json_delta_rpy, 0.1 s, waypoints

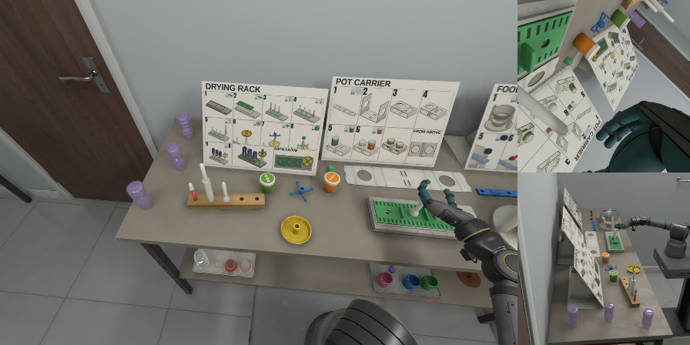R 428 -273 167, 95 -29 -8, 29 95 7, 40, tips 13 13 105, 17 65 106, 3 66 105. Base. Head 5 50. Camera 15 164 679, 64 6 -77, 9 -100 0

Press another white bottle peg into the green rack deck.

{"arm": {"position": {"x": -0.6, "y": -0.2, "z": 2.3}, "rotation": {"roll": 13.4, "pitch": 10.7, "yaw": -10.6}, "thumb": {"thumb_x": -0.7, "thumb_y": -0.7, "thumb_z": -0.1}, "index": {"index_x": 0.0, "index_y": -0.4, "index_z": 0.0}, "middle": {"middle_x": 0.0, "middle_y": 0.1, "middle_z": 0.0}}, "base": {"forward": 0.7, "left": 0.3, "turn_left": 0.1}, "head": {"pan": 0.2, "tilt": 0.8}}
